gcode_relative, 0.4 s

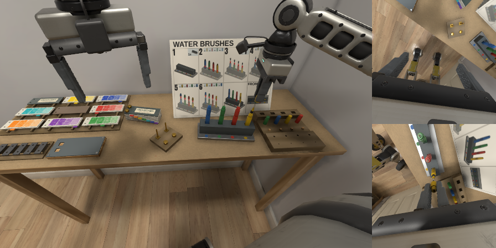R 382 -400 177, 0 0 -100, 85 -52 0, 13. L 403 -15 292, 0 0 -100, 0 -100 0, 110. Camera 114 -33 448, 65 -29 -71, -41 -91 0

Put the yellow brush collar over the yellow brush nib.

T1 G91 G1 X-0.2 Y1.2 Z-0.7 A0.2 B-0.1 C0.5 S0.0
